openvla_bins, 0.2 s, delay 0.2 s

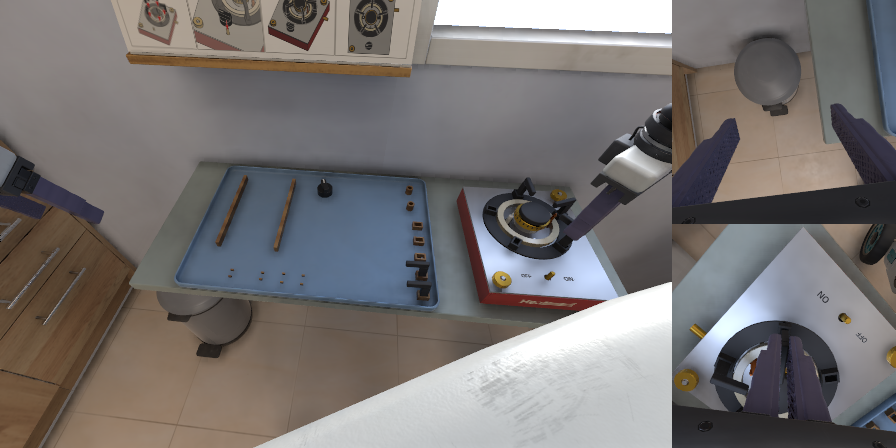R 410 9 502, 0 62 78, -86 41 -32, 7. L -447 -19 487, 3 35 94, 99 8 -6, 93. Base. Head -20 52. Camera 515, 0 -62 -79

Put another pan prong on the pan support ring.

129 130 130 128 128 128 9 128 128 128 128 128 128 186 128 128 128 128 128
